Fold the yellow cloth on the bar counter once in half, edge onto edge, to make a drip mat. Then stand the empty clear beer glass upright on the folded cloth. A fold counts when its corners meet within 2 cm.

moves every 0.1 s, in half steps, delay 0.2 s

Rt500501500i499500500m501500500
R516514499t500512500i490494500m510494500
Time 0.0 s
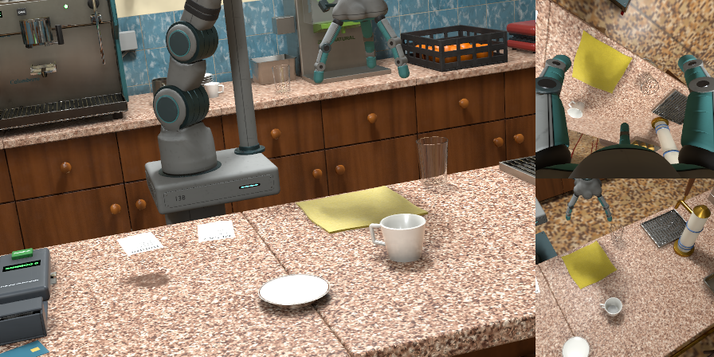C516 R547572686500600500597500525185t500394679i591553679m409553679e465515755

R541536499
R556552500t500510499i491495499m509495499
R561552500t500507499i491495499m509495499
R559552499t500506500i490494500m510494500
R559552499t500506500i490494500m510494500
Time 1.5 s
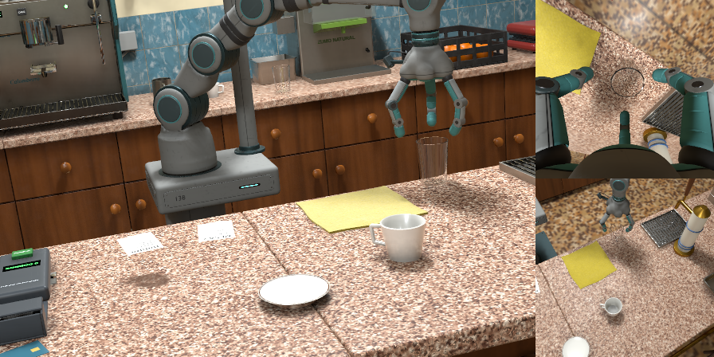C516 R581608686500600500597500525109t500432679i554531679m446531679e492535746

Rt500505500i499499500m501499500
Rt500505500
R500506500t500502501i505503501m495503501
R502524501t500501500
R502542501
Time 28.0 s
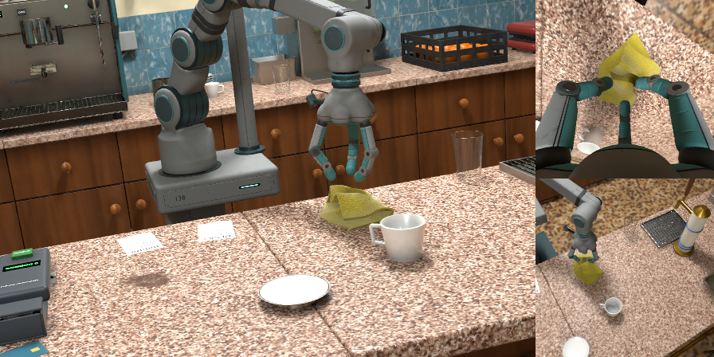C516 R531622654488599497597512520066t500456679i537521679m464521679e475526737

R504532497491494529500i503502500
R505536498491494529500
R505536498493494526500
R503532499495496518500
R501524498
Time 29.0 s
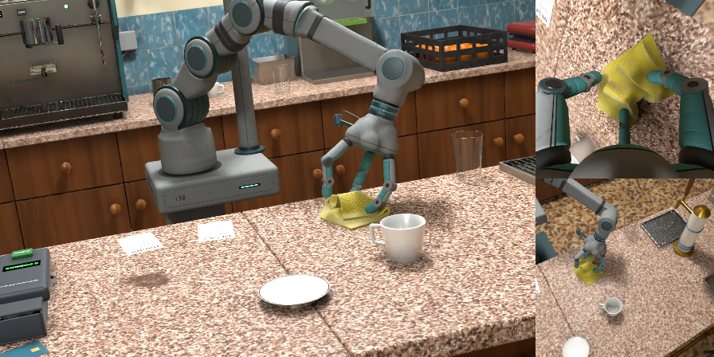C516 R531634653457589487586545525090t500445679i548526678m453526678e489539734

R489504499t500474500i527518500m471518500
R489504499t500467500i542526497m457526497
R488506501i543527493m457527493
R487512502t500483499i537524490m465523490
R490514502i528519489m475517490
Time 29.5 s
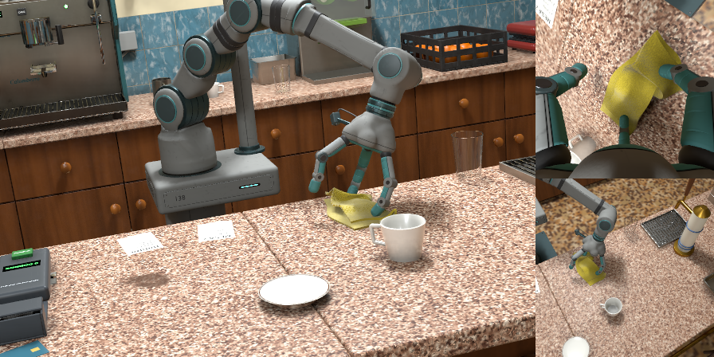C516 R530633653458590487586544525149t500415680i571540680m425541680e487538734

R489514499
R488510501t500499500i507505497m489509495
R488506501t500502500i487492506m500503500
R489504499i480487509m507499503
R489504499i481488508m511496505
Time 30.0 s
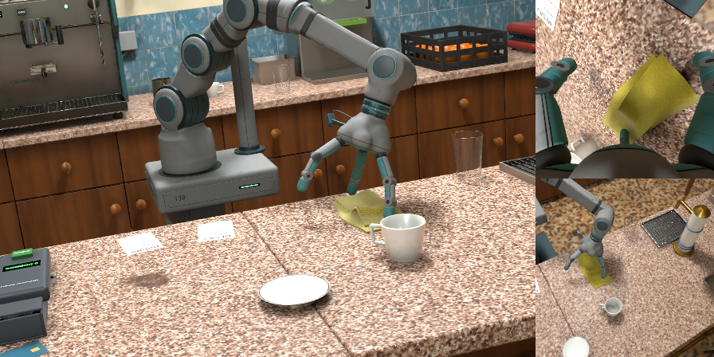C516 R527633652458590486586544525185t500404679i601560671m397560671e485536735

R488504501i488492504m515493506
R488504501t500501500i492495503m517492507
R487504500i495497501m518491506
R486502502i499500500m518491506
R487504502t500499500i501501500m516492505
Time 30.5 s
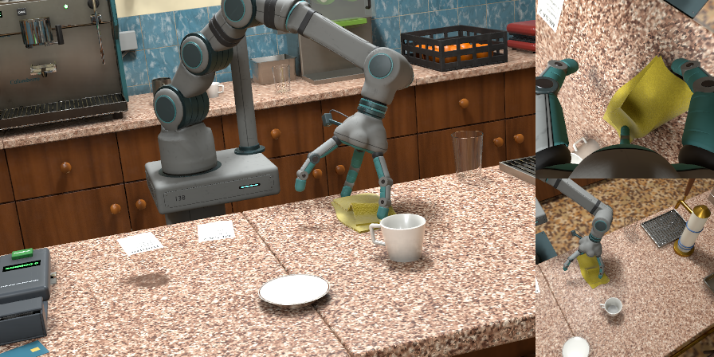C516 R526633652458590486586544525178t500406679i581547679m407555675e485535735

R488504501m513493504
Rm510495503
hold
hold
Rm504500501
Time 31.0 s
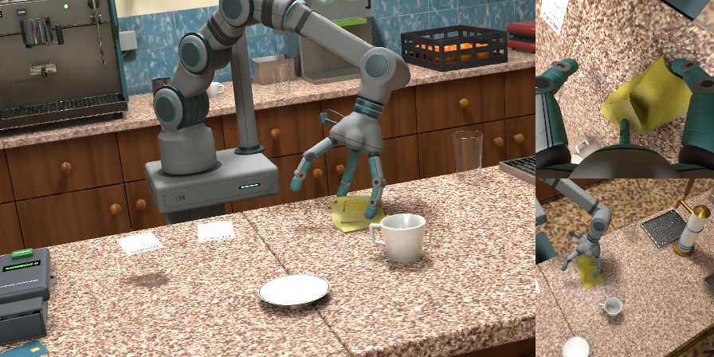C516 R524632652458590486586544525167t500405679i582548679m422545680e483534735

R496502503m503500501
R493490501507500490500m502501500
R488476501509500478500m502501500
R488466498510500472500m500502500
R490466497510500472500m496502499
R493466496509500471500m495502499
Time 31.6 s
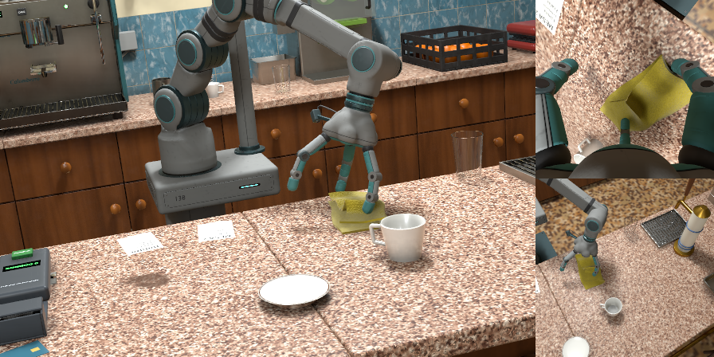C516 R522628652470595491591531527166t500405679i582548679m424546680e477528736

R492466498509500471500m496501499
R492466498509502469500
R492470498509502473500
R496482500507500483500
R500494500
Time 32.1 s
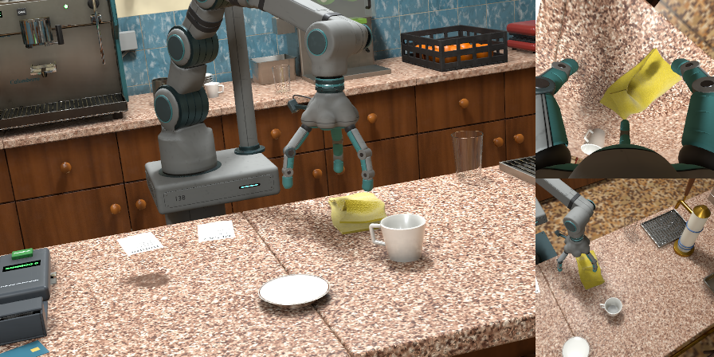C516 R521621651495600498596505528169t500405679i582548679m419547679e468522738

hold
hold
R496518498496508512500t500507500i496497500m504497500
R493538496495514522500t500513500i491494500m509494500
R493548496495516527500i491494500m509494500
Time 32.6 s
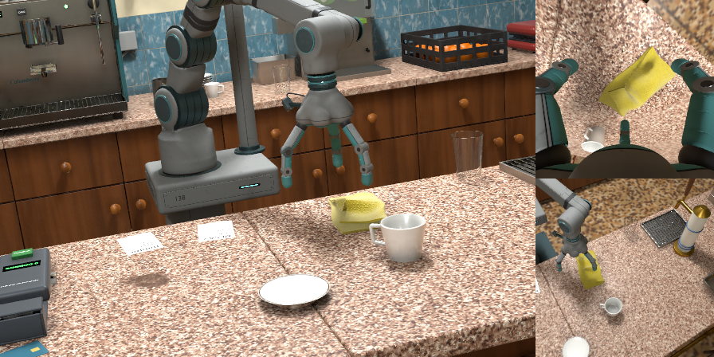C516 R521620651497600499597503526167t500407679i581547679m419547679e466521738

R495544497494516524500t500507500i491495500m509495500
R495544497496514521500t500504500i490495500m510495500
R497538496496512516500t500503500i490495500m509495500
R498532499497506510500t500505500i497498500m503498500
R500522500498502504500t500507500i497498500m503498500
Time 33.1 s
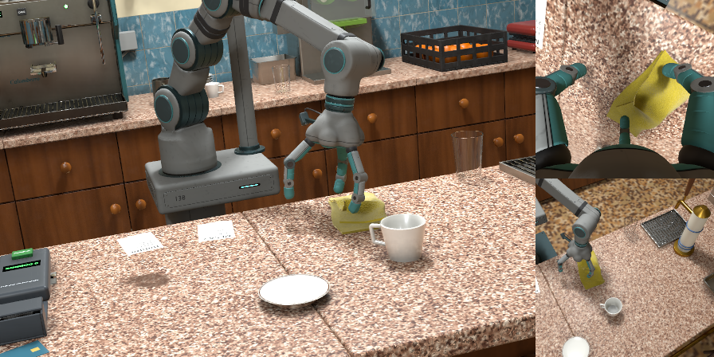C516 R519633650476597497596524511135t500420679i566538679m434538679e475529734

R500512500t500501500i495497500m506497500
Rt500511500i479488498m520488498
Rt500502500i498500500m501500500
Rt500511499i487494499m512493499
R497504501t500499500i508506501m491506501
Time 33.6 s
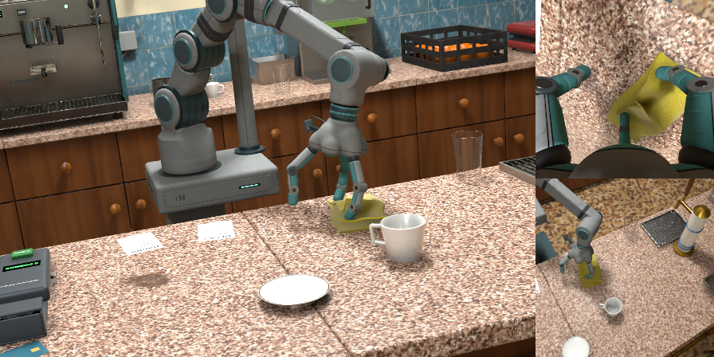C516 R519635650475597497596525510110t500430679i554530678m446531678e476530733

R496504498t500487500i520513500m479513500
R493502496499502502500t500474501i536522498m463522498
R491504495499504502500t500474500i541525494m459524494
R492506494502504501500i535521492m467520492
R492508494502504501500t500492499i525516491m479512492
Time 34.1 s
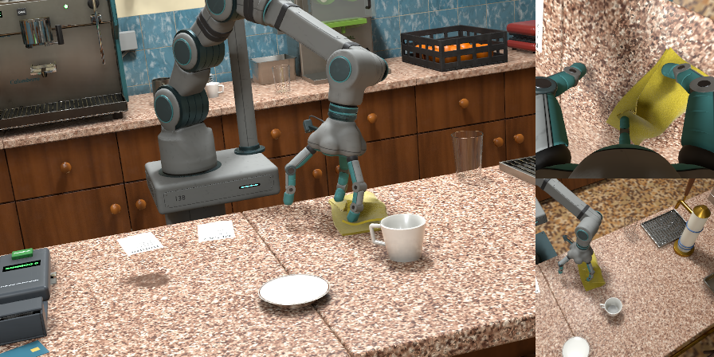C516 R518635649475597496596525509155t500413680i574542680m423545680e476530733

R492506494499504502500m491505495
R492502494499504502500i503503497m500500499
R492500494499504502500i497499501m513493505
R493498492i492496504m516490507
R493498492497502501500i489494506m514492506
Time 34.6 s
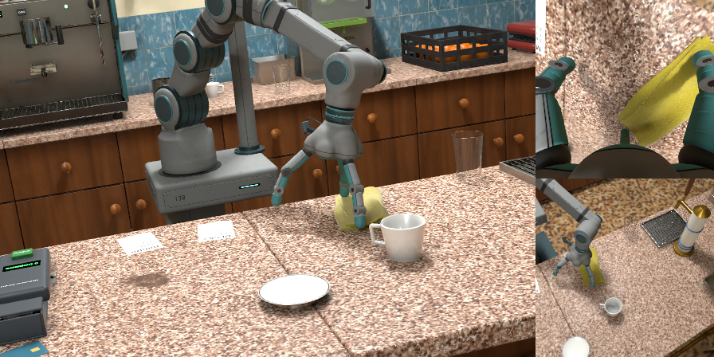C516 R516635647474597499597526505185t500401679i604560671m400558673e475531731

R493498492500504500500i486492506m508495503
R493500492500504500500i486492505
R494500495i487492505
Ri489494504
Ri490495504
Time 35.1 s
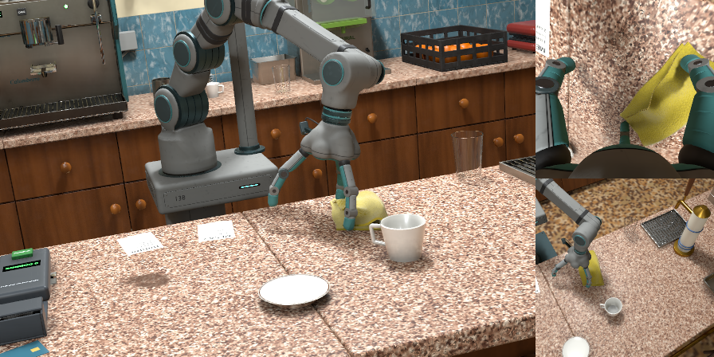C516 R514635645475597499597525503183t500401679i592553676m414550679e475531730

Ri491496503
hold
R498492499497500496500
R496462500499500484500
R491436500500500470500
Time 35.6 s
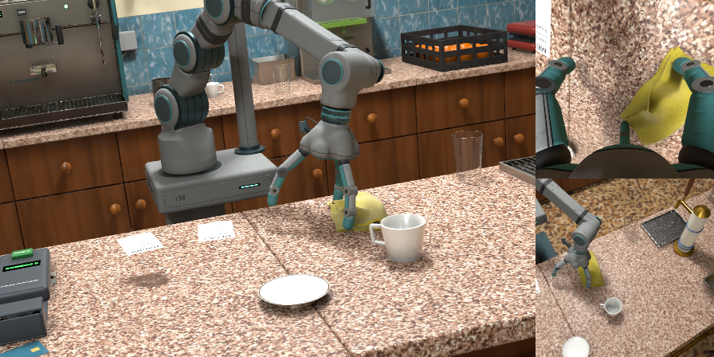C516 R514634645476597499597524503176t500401679i583548680m414550679e474531730

R492424498500500466500i503502499
R493438501501500471500i505502498
R497466501501500485500i505502498
hold
hold
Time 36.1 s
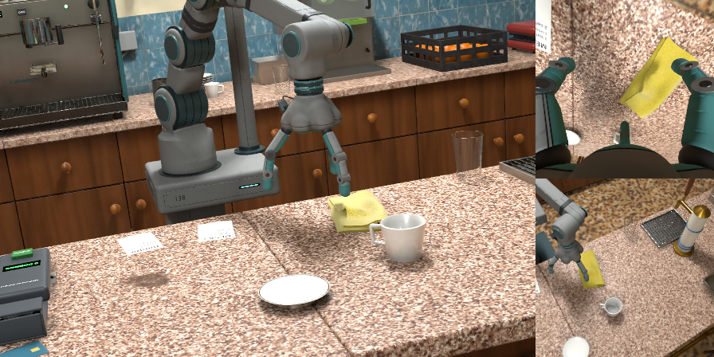C516 R513619645500600500600500503177t500401679i583548679m414550679e464522736

hold
R528510503501500507500t500511500i491495500m509495500
R556520505501500516500t500513500i489494500m511494500
R567528506499500520500t500511500i490494500m510494500
R563524506498500517500t500506500i490494500m510494500
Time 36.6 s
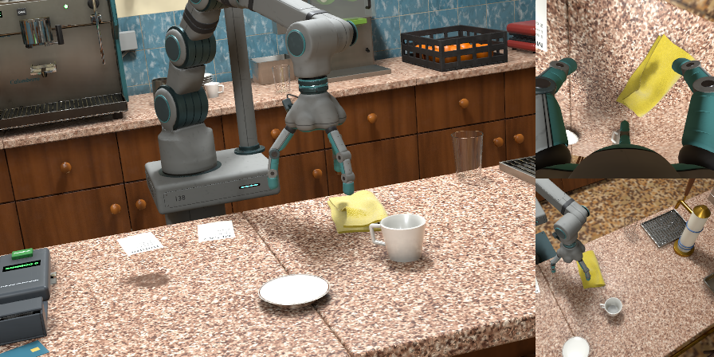C516 R517621646496600500600504503166t500407679i580546679m419547679e465522735

R558524506499500515500i495497500m505497500
R550524504500500513500t500504500i495497500m505497500
R532528503500500509500t500506500i497498500m504498500
R517528502500500504500t500500501i494496500m506496500
R507518499t500511501i479488500m521488500
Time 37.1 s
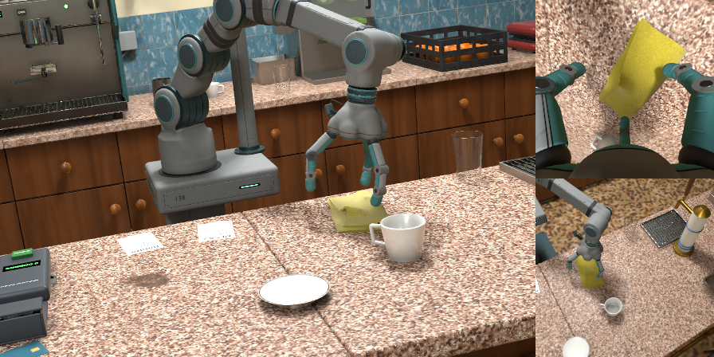C516 R533628647480598500598520503140t500419679i569539679m431540679e482536729

Rt500503499i499500500m501500500
Rt500503499i499500500m501500500
Rt500497499i511506500m490506500
Rt500501500i505503500m496502500
R497502501t500489500i513508500m487507500
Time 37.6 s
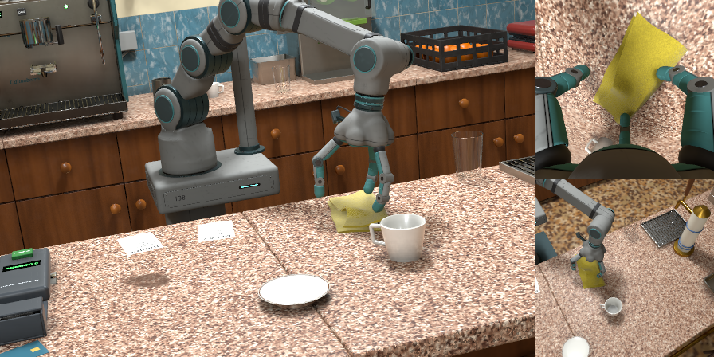C516 R534631647479598500598521503126t500424679i561536679m438536679e483537729

R494508499t500486500i514508500m486508500
R492510498t500487500
R492510498m493504499
R492508498m496502499
R491510500
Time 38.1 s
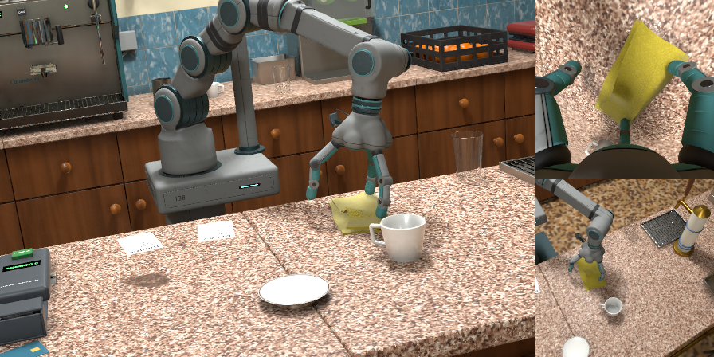C516 R532633647479598500598521503161t500409679i578545679m422545679e482537729

R491510500m499501500
R494510499500498500500m501500500
R496508500
Rm501499500
R497504501
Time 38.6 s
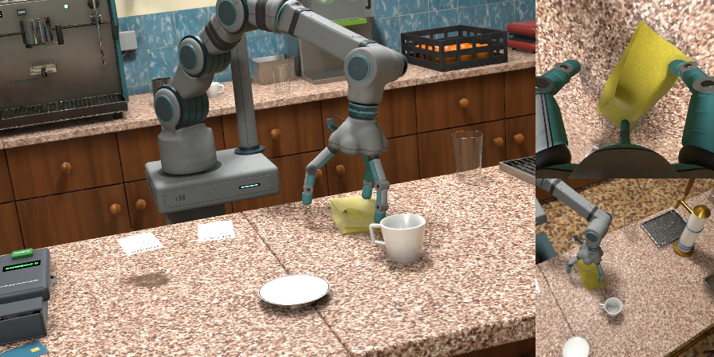C516 R531635646480598499598520503163t500409679i579546679m421546679e481536729

Rm501498501
hold
R497484501500500496500i499499500
R493454501501500485500
R493430501501500476500
R494424499501500471500
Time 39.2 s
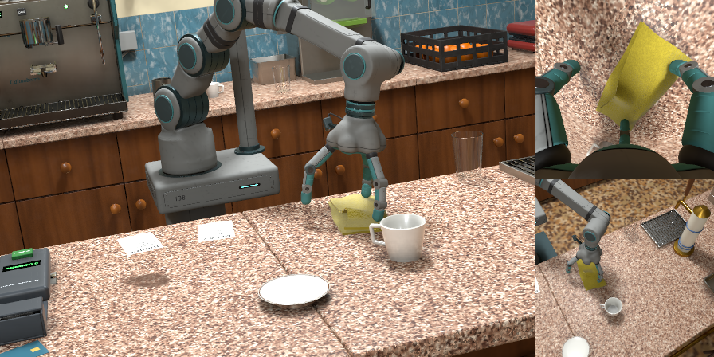C516 R530632646483599499599517503162t500409679i579546679m421545679e480535729

R496444500501500480500m500501500
R498474499
hold
hold
R486520502500498509500t500507500i494497500m505497500
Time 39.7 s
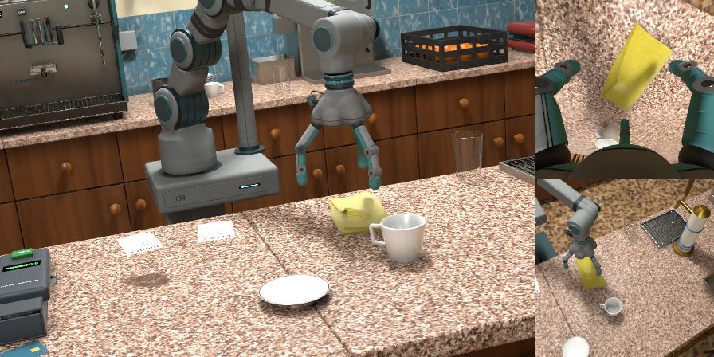C516 R529619646500600500600500504162t500409679i578545679m422545679e471526733

R470540502501496521500t500512500i490494500m509495500
R465550502500494527500t500511500i490494500m509495500
R468544501497494523500t500507500i490494500m509495500
R474542502497494519500t500504500i490494500m509494500
R481534501497496514500t500504500i491495500m509494500
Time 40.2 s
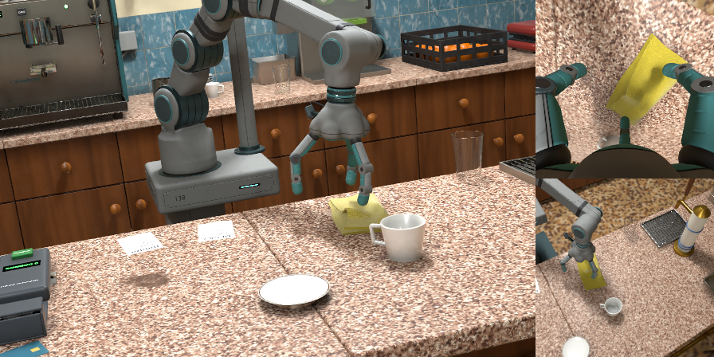C516 R522629647483599499598517507138t500421679i567539679m431540679e474530732

R489530503495498509500t500506500i496498500m503498500
R495522502494500503500t500508500i498499500m504498500
R499512502496500500500t500499500i496498500m504498500
Rt500509500i481489498m519489498
Rt500502500i499500500m502499500
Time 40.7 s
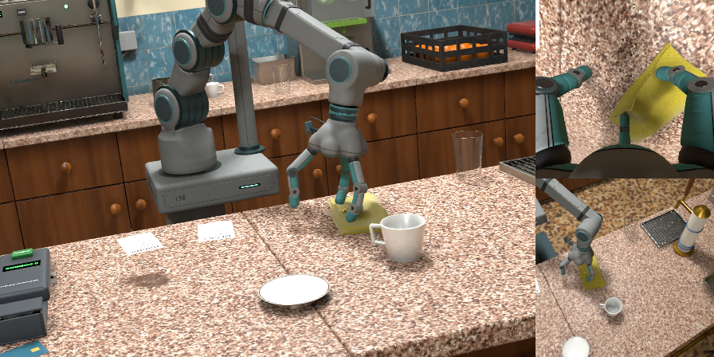C516 R519635647477597495597524508121t500429679i560534679m439535679e476531732

Rt500504500
Rt500502500i507505501m493504500
R497504496t500490500i518511501m484509500
R495504493499502502500t500478500i530519499m472516498
R495504493499504502500i533520497m471517497
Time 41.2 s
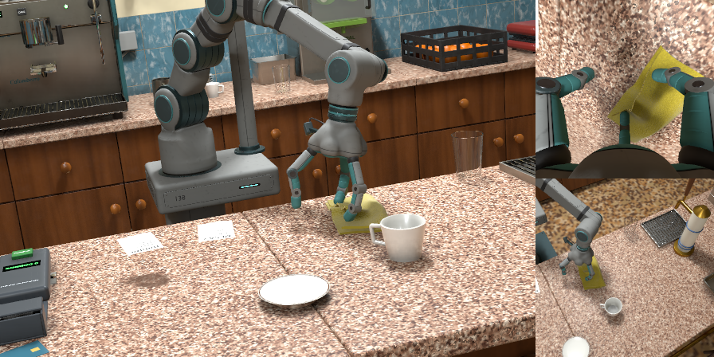C516 R519635647477597495597523509115t500431679i556532679m441534679e476530732

R494506495i529518495m477514496
R494508495499502502500i521514495m487508497
R492506494499502502500m499501500
R493504492499502502500i505505498m509495502
R495502493497504501500i498501500m512493503
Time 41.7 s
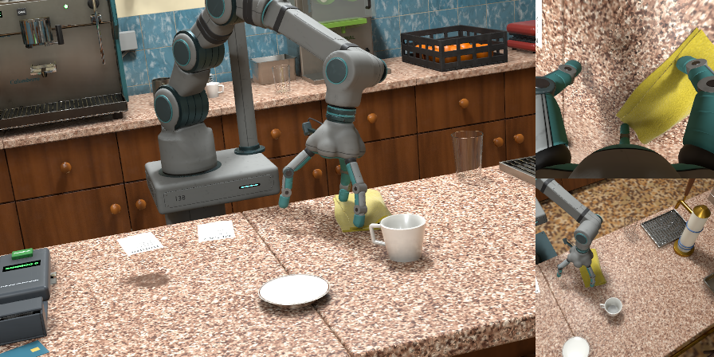C516 R517635644477597496597524506180t500410679i592553675m410552676e476532730

R495502493i494498502
R494500490i490496503
R495502493499502502500i487494504
R497502496i486493504m501499500
Ri486493504
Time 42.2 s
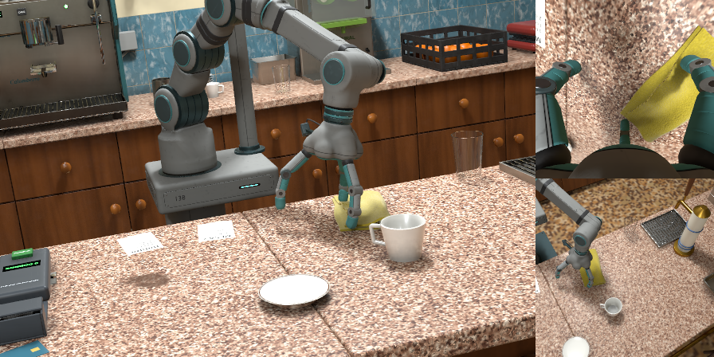C516 R516635642477597497597523505171t500410679i591552675m421546679e475532729

Ri486493504
Ri488494503
R496492498497500496500i489495502
R495464497502500483500
R492436498505500473500
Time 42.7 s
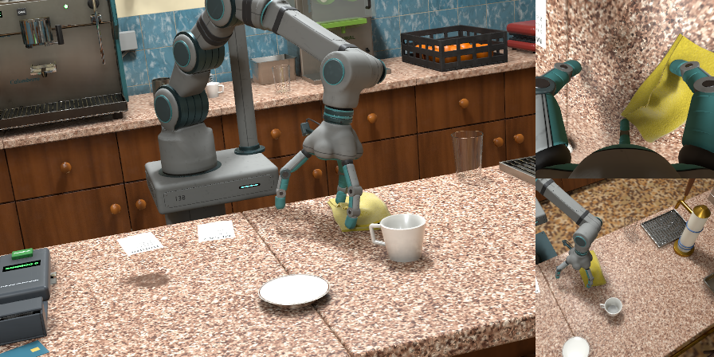C516 R516634642478597497597522504159t500410679i576545679m422545679e475532729

R492424498502500470500i503501500
R494438499500500473500i506502499
R496466500501500485500
R500490500
hold
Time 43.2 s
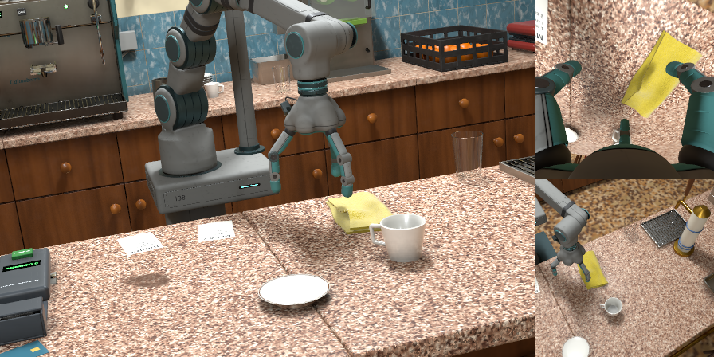C516 R515619642500600499600500505158t500410679i575544679m422545679e465524733

hold
R535488520501510498500t500511500i492495500m508495500
R571476542500520496500t500513500i490494500m511494500
R584472551498522495500i490494500m511494500
R582474550499522493500t500505500i490494500m511494500
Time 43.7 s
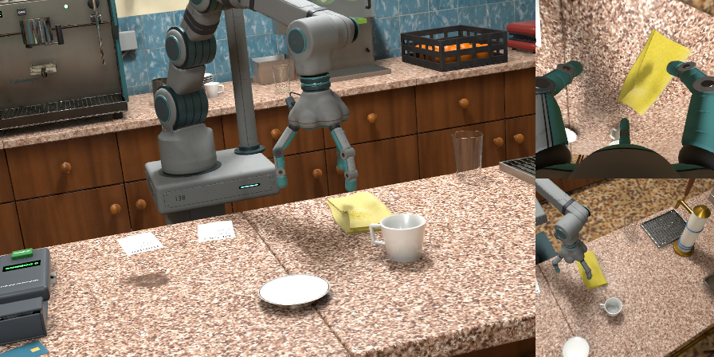C516 R523616646502600500600498497144t500419679i571541679m428541679e466523736

R582472550499522493500t500503500i489494500m511494500
R582472550501522494500t500504500i489494500m511494500
R582472550501522494500t500507500i490494500m510494500
R581474549499522493500t500508500i496498500m504497500
R581476547497520492500t500509500i496498500m504497500
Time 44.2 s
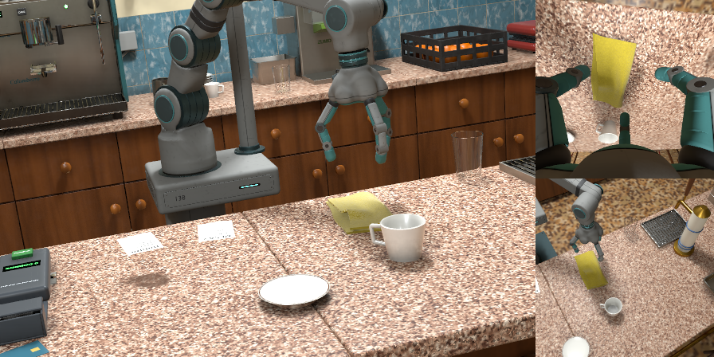C516 R546609660507600498597493476115t500427679i556532679m444532679e472523742

R581480547499518493500t500509500
R581484547500518496500t500503499i493496499m507496499
R579486548500516496500t500513498i480489496m520489496
R575492546498510495500t500505499i495497499m505498499
R574494543497508496500t500501500i505503501m495503501
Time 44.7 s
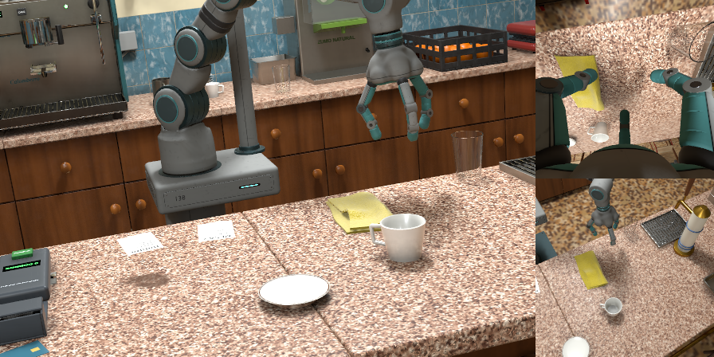C516 R566604672511599495591488460099t500437679i550529678m450528678e478524745

R573502542t500496501
R573506542501502498500
R571510542
R569510541
R569510541i501500500
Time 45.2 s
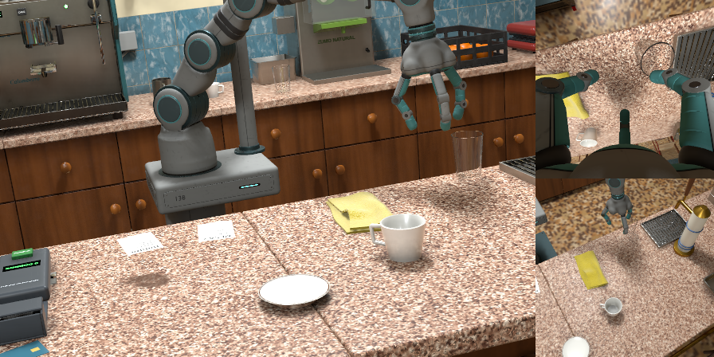C516 R587604684512599494588486455098t500440679i551529679m449529679e488531748

R566510539
R540506523
R512502506
hold
hold
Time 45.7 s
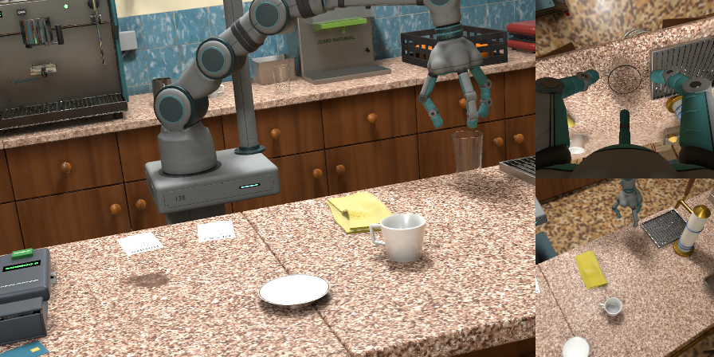C516 R602606693512599494588486455099t500440679i551530679m449529679e500542750

hold
hold
R500522500
R498544499
R497554501
R500548500
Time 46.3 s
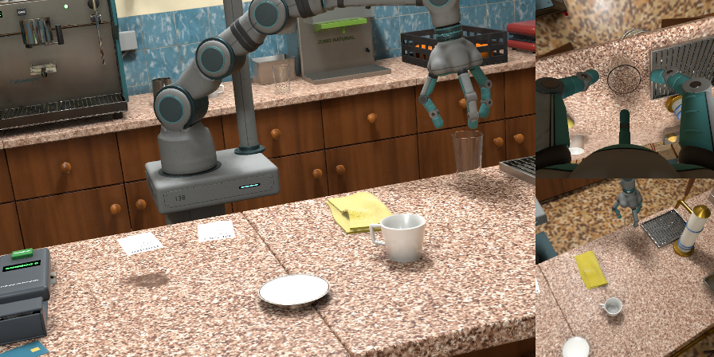C516 R602610693512599494588486455099t500440679i551530679m449529679e500542750

R500550500
R500548500
R500528500
hold
R500498500
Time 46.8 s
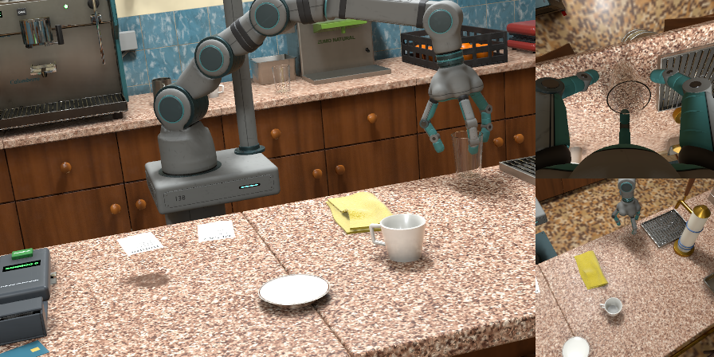C516 R602623693512599494588486455099t500440679i551530679m449529679e500543750

hold
Rt500506500i495497500m505497500
Rt500512500i490494500m510494500
Rt500512500i490494500m510494500
Rt500512500i490494500m510494500
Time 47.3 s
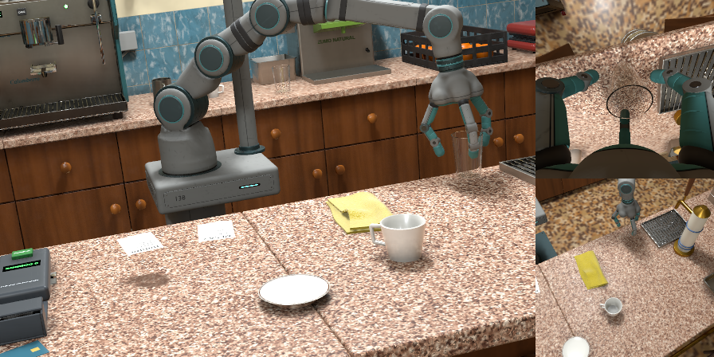C516 R602624693512599494588486455097t500441679i551529679m450529679e500542750

Rt500512500i490494500m510494500
Rt500512500i490494500m510494500
Rt500512500i501501500m510494500
Rt500502499i496498499m503499499
Rt500507496i488493495m510494495
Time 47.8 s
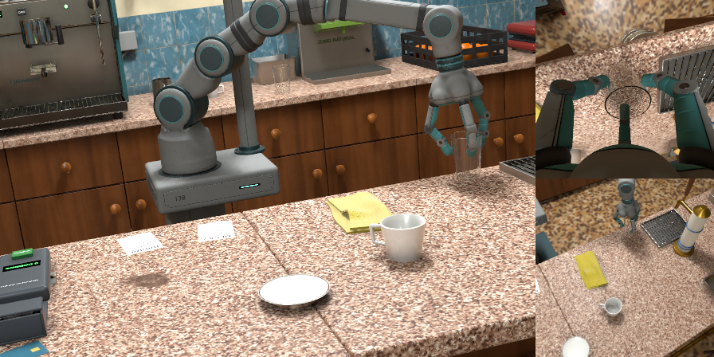C516 R602624693513599494588486455062t500461679i537521679m464520679e500542750

Rt500511494i479488491m516489491
Rt500514494i478488491m519488491
Rm519490492
Ri480490492
hold
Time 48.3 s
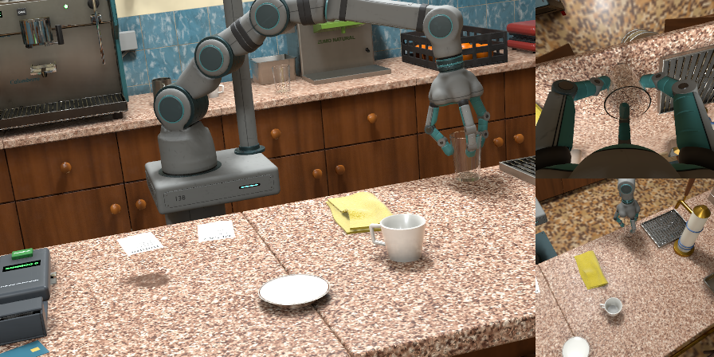C516 R602624693512599494588486455059t500462678i536520678m466519678e500543750

hold
R500472500
R496448498
R481444488
R461460475
R443470461
R433480456501500503500
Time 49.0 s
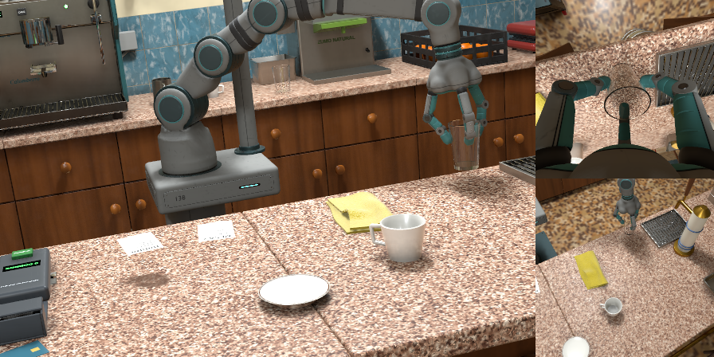C516 R599615691513599494588486455059t500462678i535520678m465519678e496538749

R424490451m520491492
R420492449501500503500
R418492446
R416496445501502503500
R414496444501502503500
